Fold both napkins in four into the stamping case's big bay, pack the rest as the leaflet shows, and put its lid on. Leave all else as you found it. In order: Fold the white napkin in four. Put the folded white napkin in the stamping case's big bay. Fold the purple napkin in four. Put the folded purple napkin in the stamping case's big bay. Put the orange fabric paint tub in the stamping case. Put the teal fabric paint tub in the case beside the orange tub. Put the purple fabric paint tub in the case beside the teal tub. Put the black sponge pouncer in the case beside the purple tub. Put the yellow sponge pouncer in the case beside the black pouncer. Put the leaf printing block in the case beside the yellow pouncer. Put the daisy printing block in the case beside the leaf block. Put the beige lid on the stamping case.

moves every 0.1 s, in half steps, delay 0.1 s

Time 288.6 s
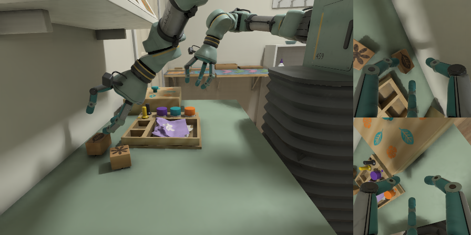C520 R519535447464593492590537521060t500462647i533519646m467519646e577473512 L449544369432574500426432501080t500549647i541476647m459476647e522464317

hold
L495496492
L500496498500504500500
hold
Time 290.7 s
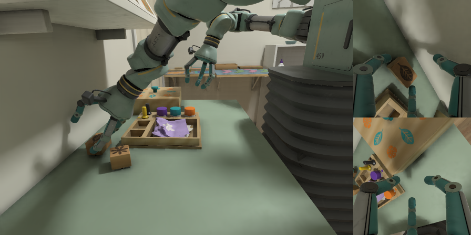C520 R519535447464593492590537521060t500462647i533519646m467519646e577473512 L442552368433574506426433506094t500558647i546473647m454474647e521473315

Li496502502m504502502
Li496502502m504502502
Li494503502m506503502
Li494504501m506503501
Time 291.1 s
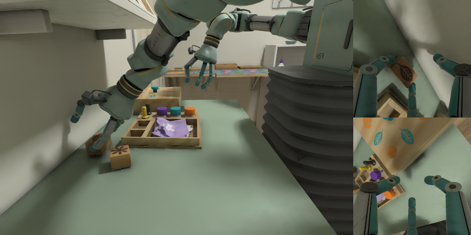C520 R519535447464593492590537521060t500462647i533519646m467519646e577473512 L442552368433574506426433506085t500558647i540477649m460477649e521473315

Li494504501m507503501
Li492504500m508504500
Lm508503500
Li492501500
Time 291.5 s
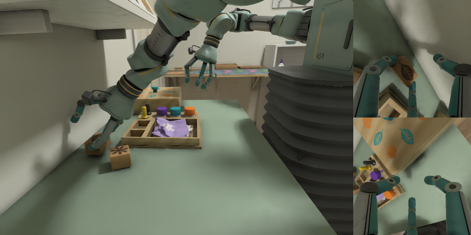C520 R519535447464593492590537521060t500462647i533519646m467519646e577473512 L442552368433574506426433506082t500558647i539480651m461479650e521473315

Lm507501500
hold
hold
L506486503498500502500
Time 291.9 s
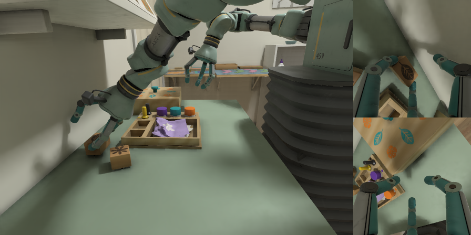C520 R519535447464593492590537521060t500462647i533519646m467519646e577473512 L442552368433574506426433506082t500558647i539479651m461479651e521473315

L513474509498500504500
L529454525499500510500
L545442542497500514500
L565436560496500519500
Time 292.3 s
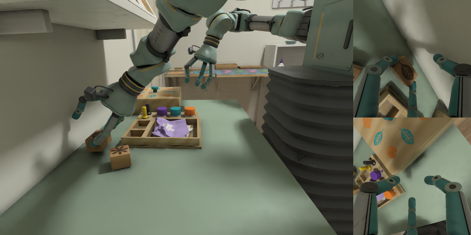C520 R519535447464593492590537521060t500462647i533519646m467519646e577473512 L445548370431572505428431506082t500558647i539479651m461479651e521469316

L576438569494500521500e510444555
L586450573492502523500
L592466577488504521500
L591484579486504522500
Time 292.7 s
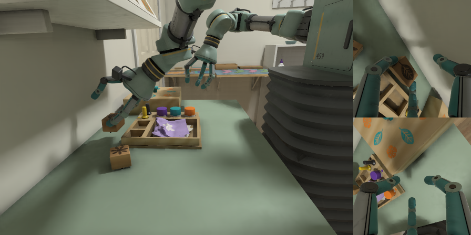C520 R519535447464593492590537521060t500462647i533519646m467519646e577473512 L456539381423564503437423509082t500558647i539479651m461479651e523460326

L585500578486502520500
L565508564490502515500
L545510546491500511500
L525508526495500507500
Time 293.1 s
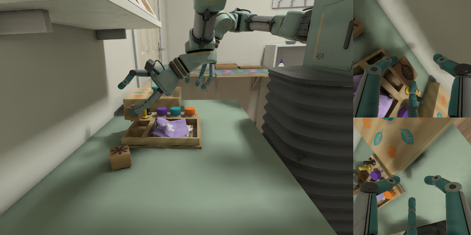C520 R519535447464593492590537521060t500462647i533519646m467519646e577473512 L468538393417556500445418516082t500558647i539479651m461479651e525459341

hold
hold
hold
L504496498
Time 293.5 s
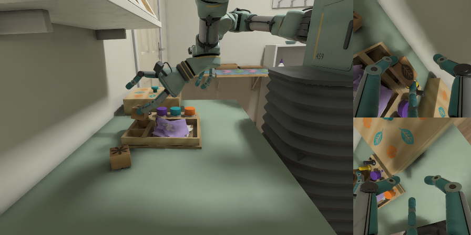C520 R519535447464593492590537521060t500462647i533519646m467519646e577473512 L470539395416554499447417517082t500558647i539479651m461479651e525460344

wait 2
L504498496502500504500e501502506
L506500495503500508500e501502510
L508504495503502512500e507496525
L507508493503502512500e512490537
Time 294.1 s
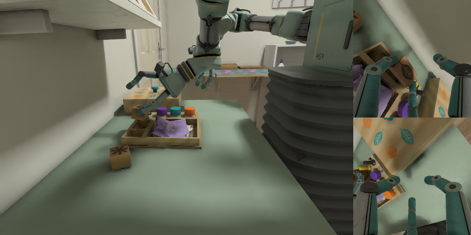C520 R519535447464593492590537521060t500462647i533519646m467519646e577473512 L471539395415552500449416516082t500558647i539479651m461479651e525459345

L507512493e512494537
L503516494e507502529
L501514494500500502500e502508520
L502512496e499510514
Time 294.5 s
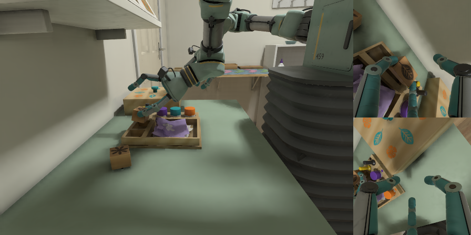C520 R519535447464593492590537521060t500462647i533519646m467519646e577473512 L471542394412548501452413516082t500558647i539479651m461479651e527458350

L504508498500500500500
L506504501502500498500
L506500503502500496500
L506500503504500496500
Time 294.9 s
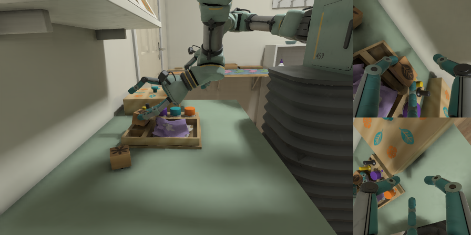C520 R519535447464593492590537521060t500462647i533519646m467519646e577472512 L471543394413549501452414516082t500558647i539479651m461479651e527458351

L502500500503500492500
L498502498505500487500
L493502495508500483500
L491504493512500479500
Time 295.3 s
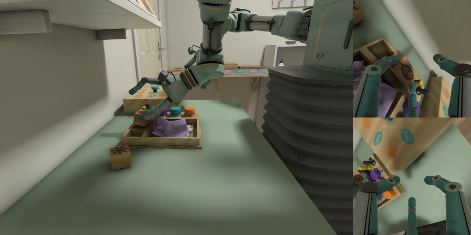C520 R519535447464593492590537521060t500462647i533519646m467519646e577472512 L471544395415553502448416514082t500558647i539479651m461479651e526458348

L489504491513500474500
L489504491513500474500
L489504491512500477500
L491502493510502481500
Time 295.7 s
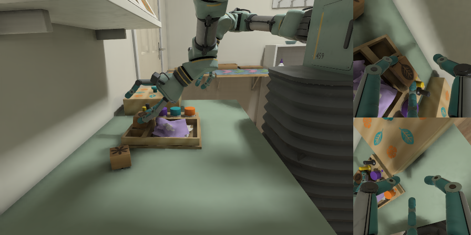C520 R519535447464593492590537521060t500462647i533519646m467519646e577472512 L470546394423563506437423509082t500558647i539479651m461479651e524460339

L493506495
L497510494
L499514494
L499512494e496514504
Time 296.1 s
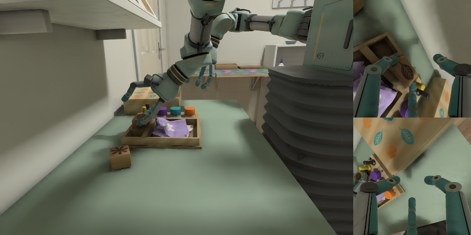C520 R519535447464593492590537521060t500462647i533519646m467519646e577472512 L469548393428568508432427507082t500558647i539479651m461479651e523461336

L500508496e499508506
hold
hold
hold
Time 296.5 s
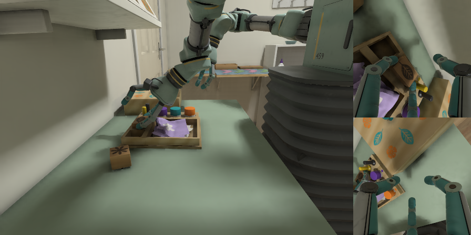C520 R519535447464593492590537521060t500462647i533519646m467519646e577473512 L468549393428568508432427507082t500558647i539479651m461479651e523462336

Li494501500m506501500
Li498500500m502500500
Lt500501500i501500500m499500500
Lt500503500i502499499m498499499
Lt500504500i503498499m497498499
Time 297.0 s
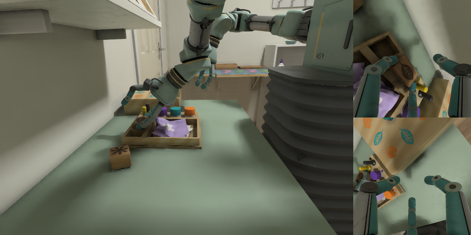C520 R519535447464593492590537521060t500462647i533519646m467519646e577473512 L468549393428568508432427507084t500559647i540479651m459479651e523462336

Lt500505500i504497499m497498499
Lt500505500i508495497m493495497
Lt500501500i508494497m493495497
L502498498t500497500i505496497m497496497
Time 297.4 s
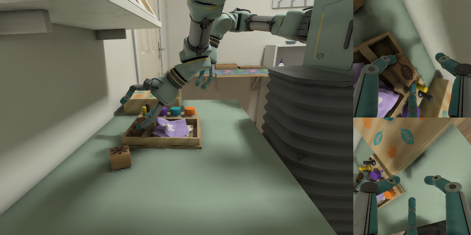C520 R519535447464593492590537521060t500462647i533519646m467519646e577473512 L468549393427568508432427507095t500564647i545475649m455476649e523462336

Lt500494500i500499498m500499498
Lt500494500m502500499
Lt500493500i498501500
Lt500493500
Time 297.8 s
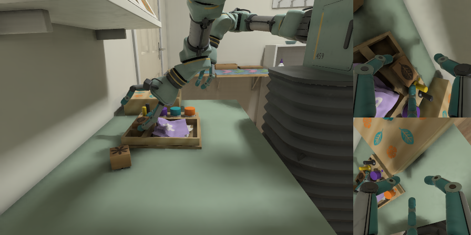C520 R519535447464593492590537521060t500462647i533519646m467519646e577473512 L468549393428568509432427507094t500558647i547473647m454473647e523462336

hold
Li499500500
hold
L502496498
L502492498
L502484498
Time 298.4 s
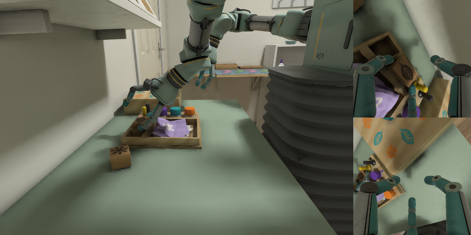C520 R519535447464593492590537521060t500462647i533519646m467519646e577473512 L468549393428568508432427507089t500552647i545473647m454473647e523462336

L506468499
L510454497500500498500
L517444486498506496500
L517442472497512492500
